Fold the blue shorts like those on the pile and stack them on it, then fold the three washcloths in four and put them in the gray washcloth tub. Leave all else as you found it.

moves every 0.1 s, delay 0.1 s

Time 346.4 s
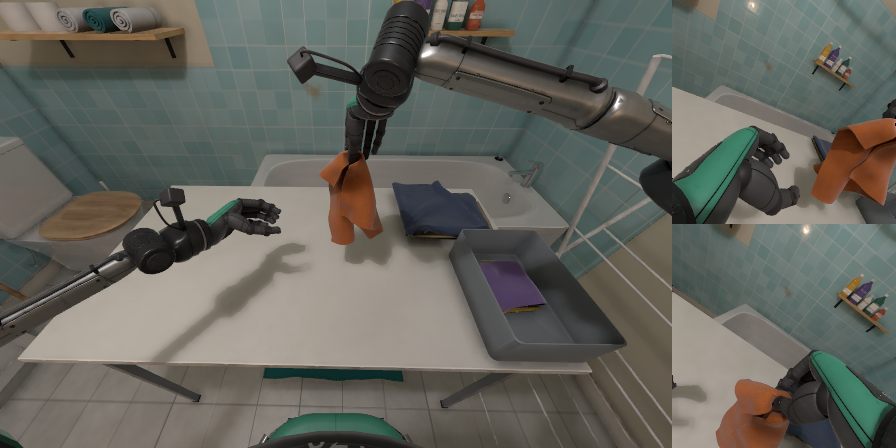C544 R508559357491599509500491600000t515538624i521552626m504549626r488547622l473549609e591528295 L465590345589541519521500402040t515480624i521426626m504426625r488425622l472423609e380567242 E500541

hold
hold
hold
hold
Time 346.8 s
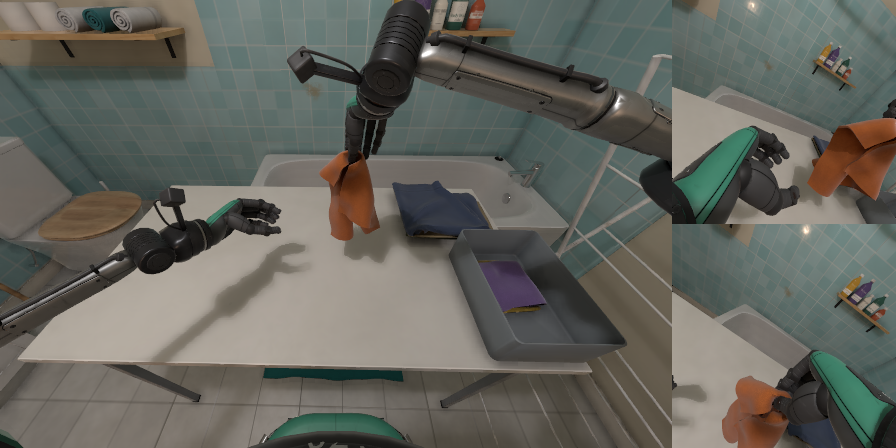C544 R508559357491599509500491600000t515538624i521552626m504549626r488547622l473549609e591528295 L465590345589541519521500402040t515480624i521426626m504426625r488425622l472423609e380567242 E500541

hold
hold
hold
hold
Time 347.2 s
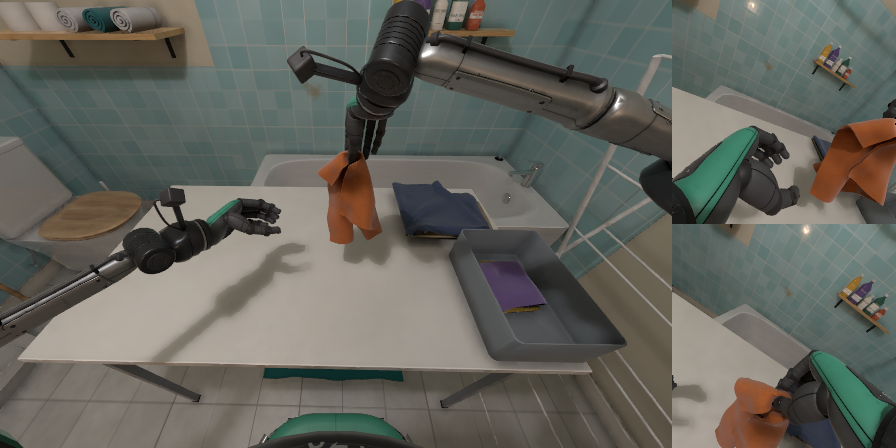C544 R508559357491599509500491600000t515538624i521552626m504549626r488547622l473549609e591528295 L465590345589541519521500402040t515480624i521426626m504426625r488425622l472423609e380567242 E500541

hold
hold
hold
hold
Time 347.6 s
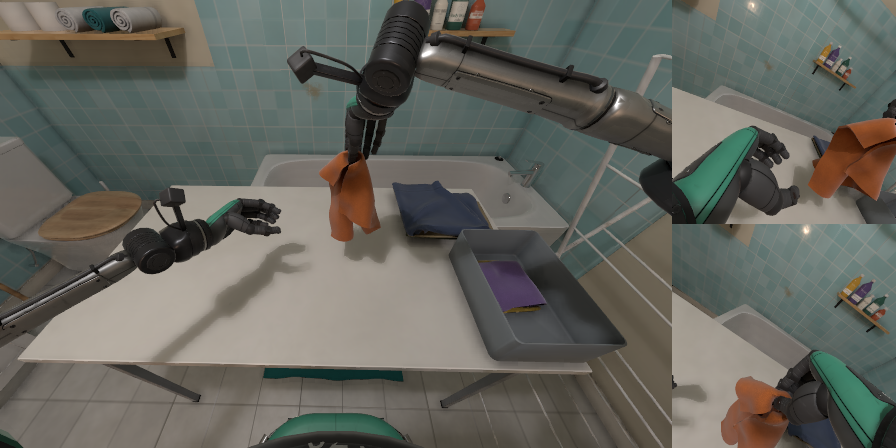C544 R508559357491599509500491600000t515538624i521552626m504549626r488547622l473549609e591528295 L465590345589541519521500402040t515480624i521426626m504426625r488425622l472423609e380567242 E500541

hold
hold
hold
hold
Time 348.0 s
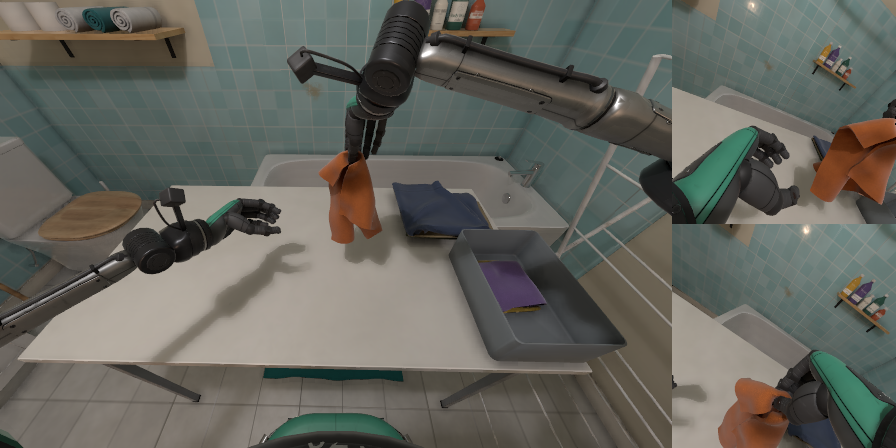C544 R508559357491599509500491600000t515538624i521552626m504549626r488547622l473549609e591528295 L465590345589541519521500402040t515480624i521426626m504426625r488425622l472423609e380567242 E500541

hold
hold
hold
hold
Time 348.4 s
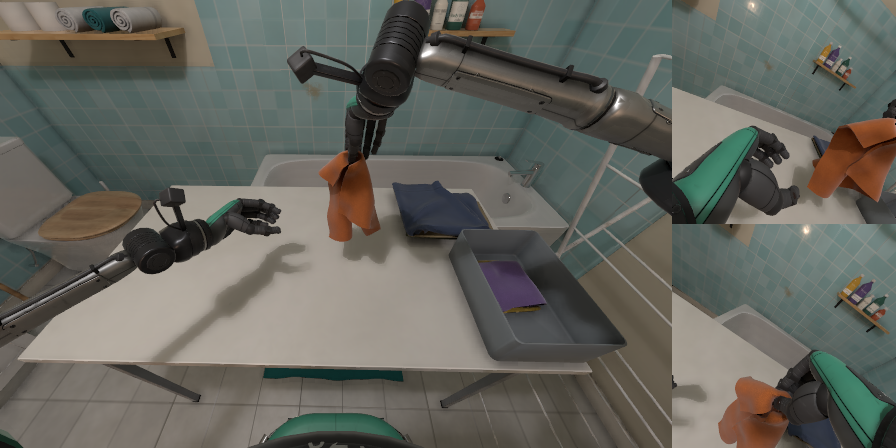C544 R508559357491599509500491600000t515538624i521552626m504549626r488547622l473549609e591528295 L465590345589541519521500402040t515480624i521426626m504426625r488425622l472423609e380567242 E500541

hold
hold
hold
hold
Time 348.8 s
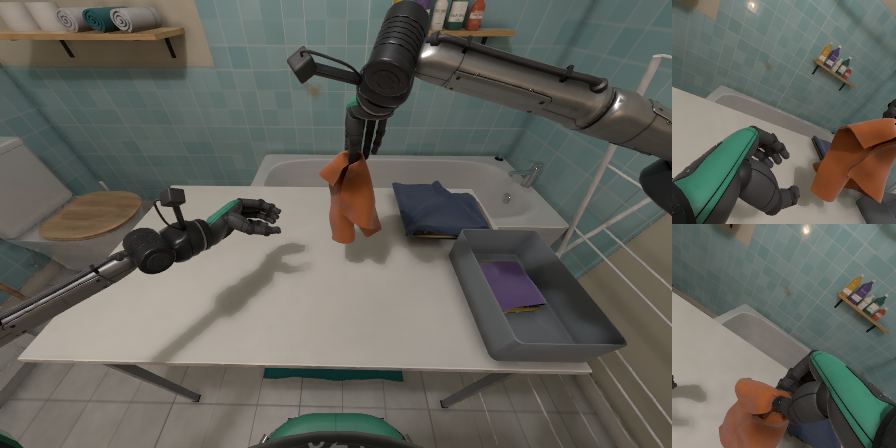C544 R508559357491599509500491600000t515538624i521552626m504549626r488547622l473549609e591528295 L465590345589541519521500402040t515480624i521426626m504426625r488425622l472423609e380567242 E500541

hold
hold
hold
hold
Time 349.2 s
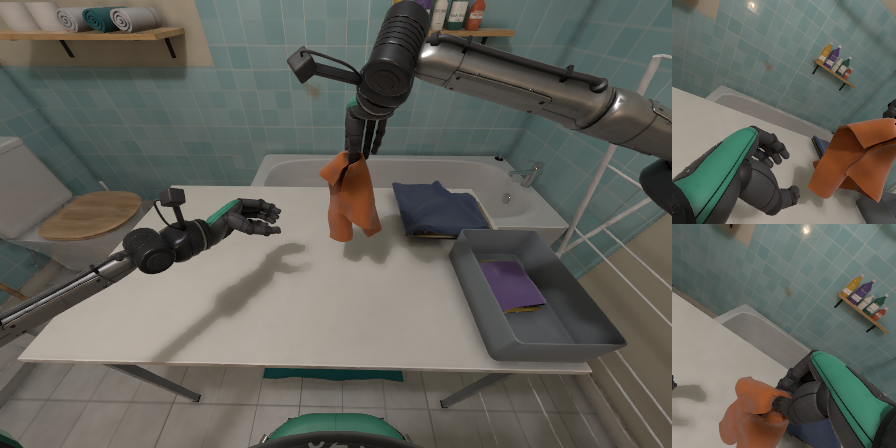C544 R508559357491599509500491600000t515538624i521552626m504549626r488547622l473549609e591528295 L465590345589541519521500402040t515480624i521426626m504426625r488425622l472423609e380567242 E500541

hold
hold
hold
hold
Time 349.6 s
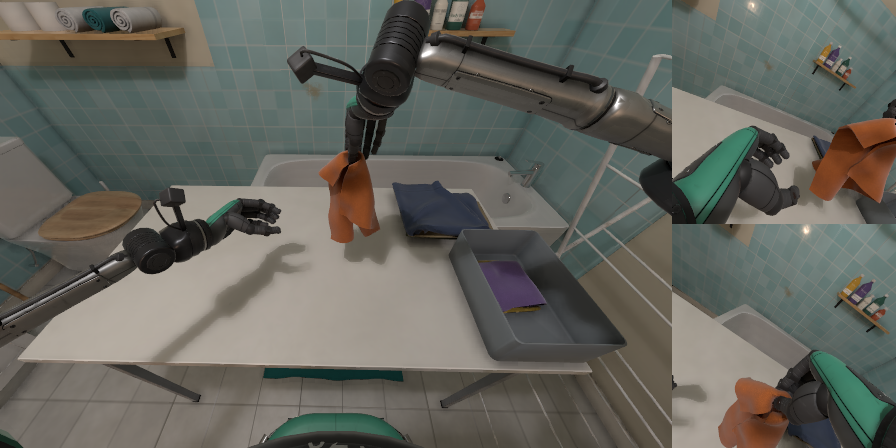C544 R508559357491599509500491600000t515538624i521552626m504549626r488547622l473549609e591528295 L465590345589541519521500402040t515480624i521426626m504426625r488425622l472423609e380567242 E500541

hold
hold
hold
hold
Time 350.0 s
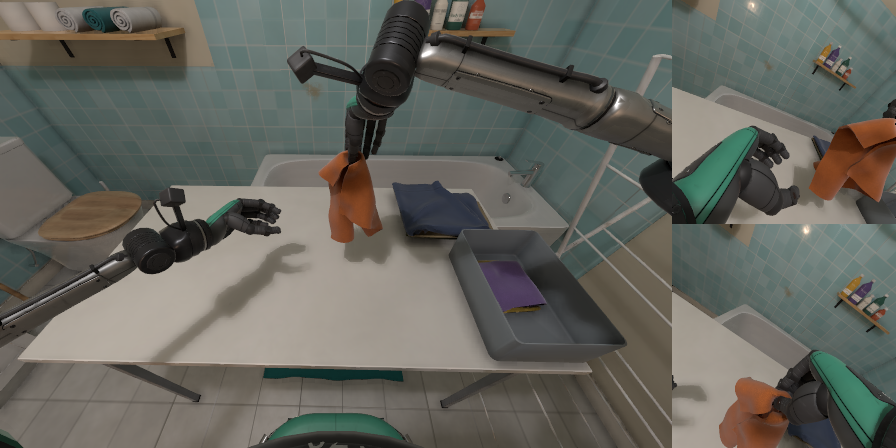C544 R508559357491599509500491600000t515538624i521552626m504549626r488547622l473549609e591528295 L465590345589541519521500402040t515480624i521426626m504426625r488425622l472423609e380567242 E500541

hold
hold
hold
hold
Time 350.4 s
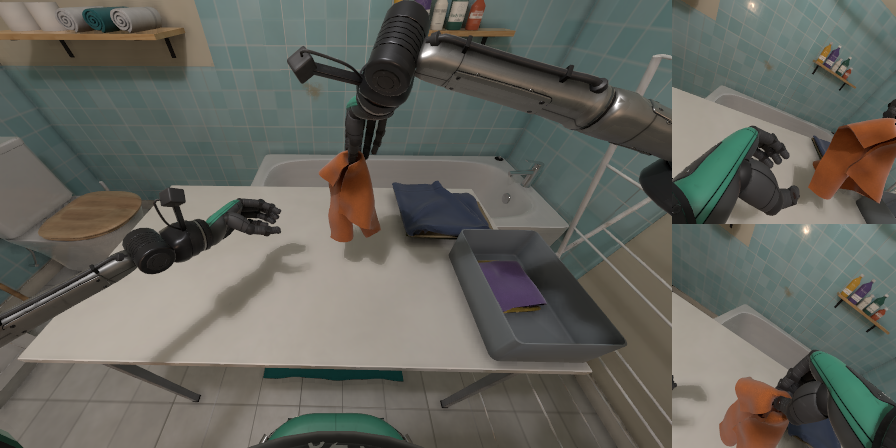C544 R508559357491599509500491600000t515538624i521552626m504549626r488547622l473549609e591528295 L465590345589541519521500402040t515480624i521426626m504426625r488425622l472423609e380567242 E500541

hold
hold
hold
hold
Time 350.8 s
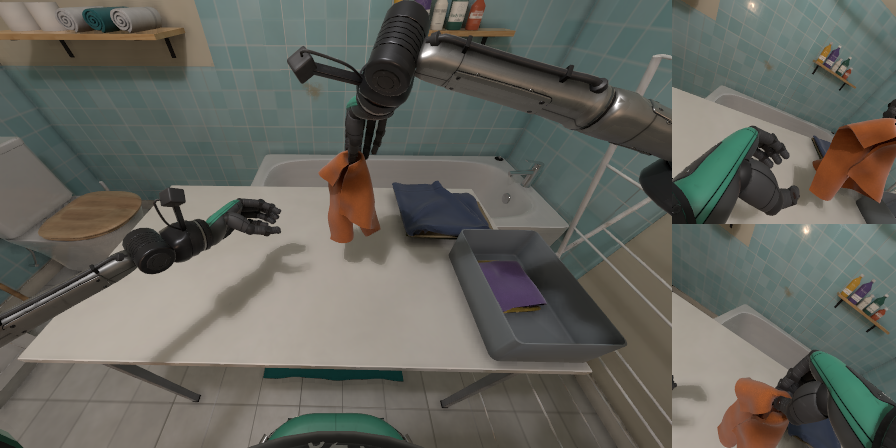C544 R508559357491599509500491600000t515538624i521552626m504549626r488547622l473549609e591528295 L465590345589541519521500402040t515480624i521426626m504426625r488425622l472423609e380567242 E500541

hold
hold
hold
hold
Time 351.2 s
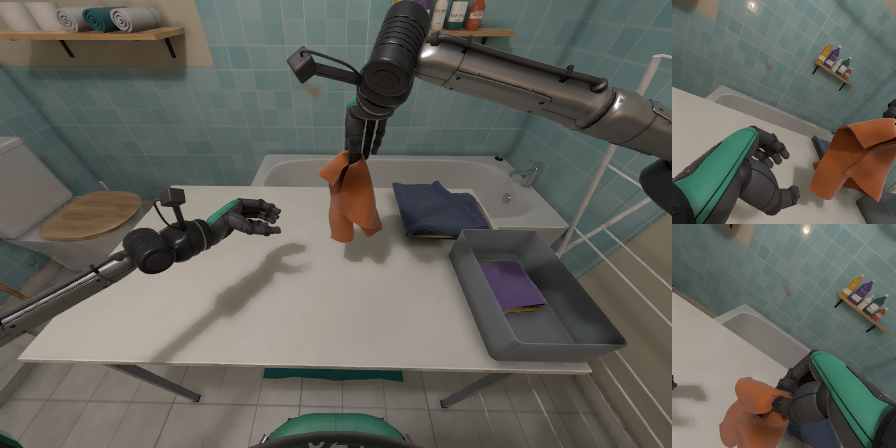C544 R508559357491599509500491600000t515538624i521552626m504549626r488547622l473549609e591528295 L465590345589541519521500402040t515480624i521426626m504426625r488425622l472423609e380567242 E500541

hold
hold
hold
hold
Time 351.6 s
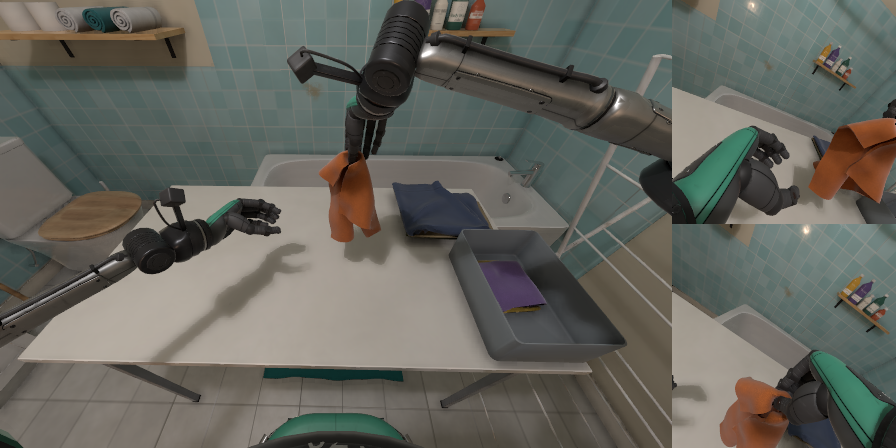C544 R508559357491599509500491600000t515538624i521552626m504549626r488547622l473549609e591528295 L465590345589541519521500402040t515480624i521426626m504426625r488425622l472423609e380567242 E500541

hold
hold
hold
hold
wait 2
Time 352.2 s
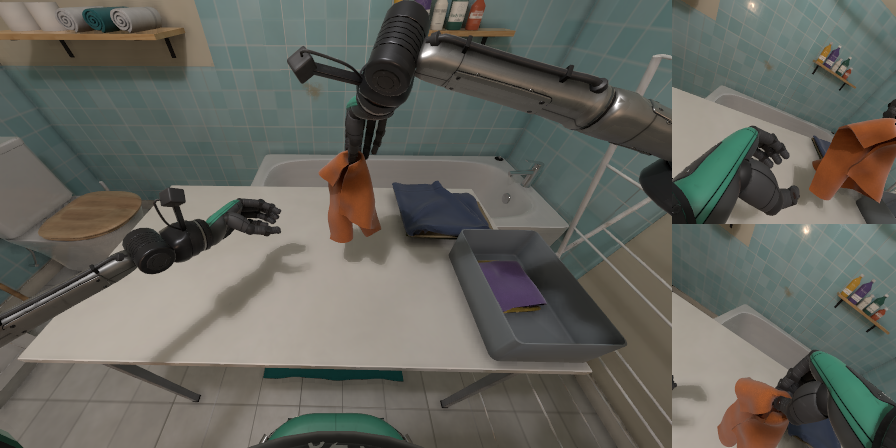C544 R508559357491599509500491600000t515538624i521552626m504549626r488547622l473549609e591528295 L465590345589541519521500402040t515480624i521426626m504426625r488425622l472423609e380567242 E500541

hold
hold
hold
hold
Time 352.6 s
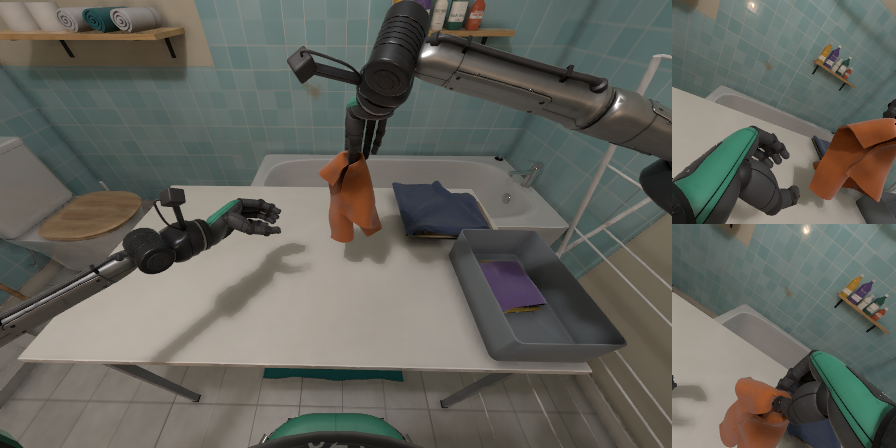C544 R508559357491599509500491600000t515538624i521552626m504549626r488547622l473549609e591528295 L465590345589541519521500402040t515480624i521426626m504426625r488425622l472423609e380567242 E500541

hold
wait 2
L503501503500504499500t500498500i500502500r500501500l501501500
L505502507500507500500t500499500m500501501
L505503513500509501500i500501500
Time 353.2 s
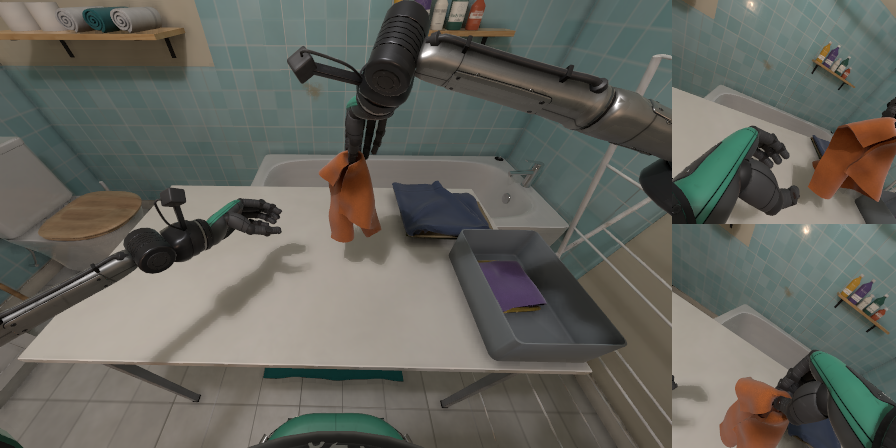C544 R508559357491599509500491600000t515538624i521552626m504549626r488547622l473549609e591528295 L466590345590541515517500401038t515479624i521427626m504426625r488426622l472424609e380565245 E500541

L507505515500512501500m500501500
L510505515501514500500
L512505514501516500500
L513505513501516501500
